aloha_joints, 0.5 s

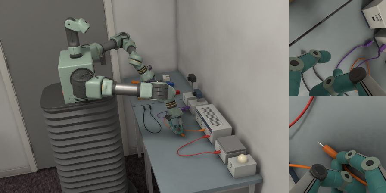R joints 85 18 -116 89 -144 102 115, 538 -183 20, 17 -43 -88, -32 82 -47, 12, tips 0 28 102, 6 3 145, -7 2 145. L joints 92 44 -106 131 -155 92 63, 480 177 138, 47 -2 -88, 88 -5 47, 32, tips 0 -29 103, 18 -10 146, -19 -10 146. Torso joints 383. Base. Camera 123 -1620 1033, 14 88 -46, 98 -19 -7
[1.608, 0.770, -1.845, 2.286, -2.700, 1.614, 1.101, 0.22, 0.000, -0.029, 0.103, 0.018, -0.010, 0.146, -0.019, -0.010, 0.146, 1.482, 0.322, -2.028, 1.557, -2.516, 1.786, 2.006, 0.09, 0.000, 0.028, 0.102, 0.006, 0.003, 0.145, -0.007, 0.002, 0.145, 0.383, 0.000, 0.000, 0.000]

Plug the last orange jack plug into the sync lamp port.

[1.608, 0.770, -1.845, 2.287, -2.701, 1.615, 1.102, 0.22, 0.000, -0.029, 0.103, 0.018, -0.010, 0.147, -0.019, -0.011, 0.146, 1.648, 0.590, -2.068, 1.783, -2.522, 1.673, 1.757, 0.00, 0.000, 0.028, 0.102, -0.003, 0.001, 0.141, 0.002, 0.003, 0.142, 0.383, 0.000, 0.000, 0.000]
